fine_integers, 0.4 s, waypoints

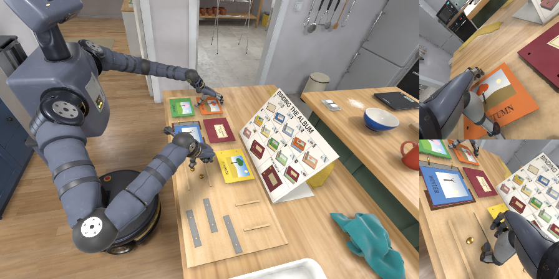R 486 -238 73, -4 0 -100, 83 56 -3, 20, tips 17 22 106, 17 72 108, 6 44 74, -10 40 66, -21 39 60. L 634 223 16, 1 1 -100, -100 -2 -1, 96, tips 15 33 109, 21 -127 109, 4 -128 110, -13 -127 107, -30 -123 87. Base. Camera 369 -740 725, 21 68 -71, 97 -22 7
48642,-23793,7344,-14511,-27483,295,2031,1668,2229,10647,1688,7160,10773,640,4360,7396,-980,4011,6602,-2130,3905,5975,63422,22261,1612,-22323,21956,-32,9600,1495,3327,10877,2100,-12703,10935,388,-12789,11034,-1256,-12724,10705,-2980,-12256,8650,0,0,0

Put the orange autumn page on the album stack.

48608,-23969,7339,-14572,-27451,291,2030,1645,2203,10686,1690,7150,10768,641,4360,7406,-986,4078,6556,-2106,3903,5974,63366,22289,1271,-22310,21960,-44,9600,1498,3209,11001,2102,-12524,11078,388,-12500,11245,-1260,-12562,10863,-2902,-12069,8834,13,0,3
